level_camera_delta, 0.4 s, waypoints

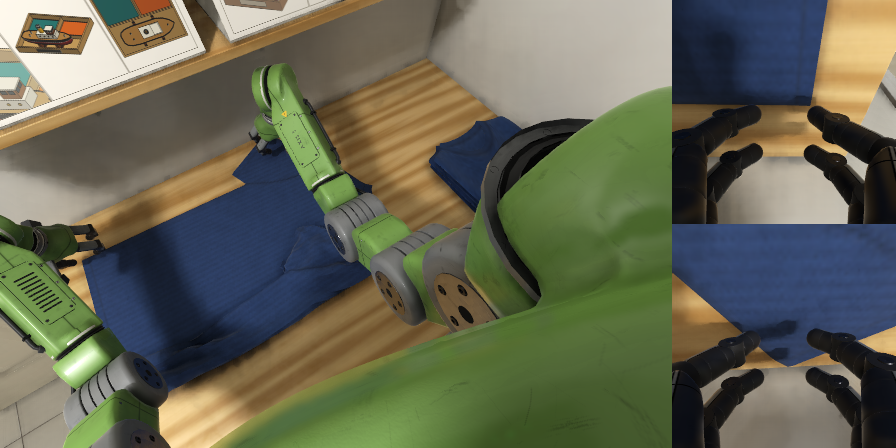R -161 652 589, -19 93 32, -86 0 -51, 37, tips 18 -26 147, 18 26 147, -18 26 147, -18 -26 147. L -562 653 277, -19 93 33, -86 0 -51, 36, tips 19 26 147, 18 -26 147, -18 -26 147, -18 26 147. Base. Camera 1509, 0 89 46, 100 0 0

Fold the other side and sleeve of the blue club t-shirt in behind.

R462527552500500500501t500500500i500501500m500501500r500500500 L492526514500500500500t500500500i500500500m500500500r500501500 B500500500
